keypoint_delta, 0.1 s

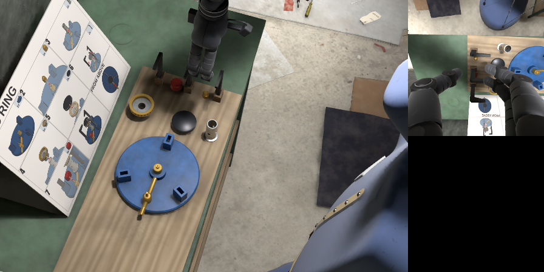R 82 1261 880, -1 100 0, -32 0 -95, 47, tips 0 -42 177, 15 28 178, -15 28 178. Camera 1428, 5 88 48, 100 -6 0

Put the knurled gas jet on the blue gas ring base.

R501511500496501487504501512t500513500i500498500m500498500
